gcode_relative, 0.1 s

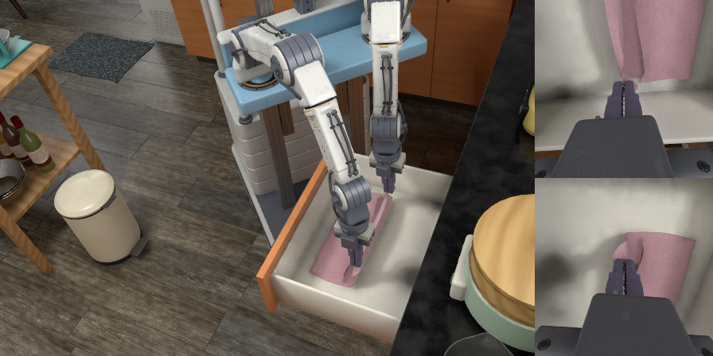R 793 -146 778, 4 -2 -100, -71 -70 -1, 2. L 624 24 780, -5 7 -100, -71 -70 -1, 2. Camera 1457 -400 1889, -67 9 -74, 31 94 -16

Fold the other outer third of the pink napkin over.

T1 G91 G1 X-8.8 Y-8.8 Z-7.9 A0.9 B-0.5 C0.0 S2.5
T2 G91 G1 X-9.1 Y-8.4 Z-7.9 A0.8 B-0.9 C0.0 S2.2
